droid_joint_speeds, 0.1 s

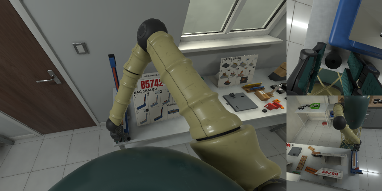R joints 108 -11 37 119 -103 -32 125, 438 116 37, 0 0 -100, 5 -100 0, 38. Torso joints 805. Base. Head -8 49. Camera 129 -12 850, 65 -9 -76, -13 -99 0

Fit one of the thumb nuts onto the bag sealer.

[-0.08, 0.02, -0.06, -0.05, -0.02, 0.06, -0.03, 0.66, 0.001, 0.000, 0.000, 0.00, 0.00, 0.00]
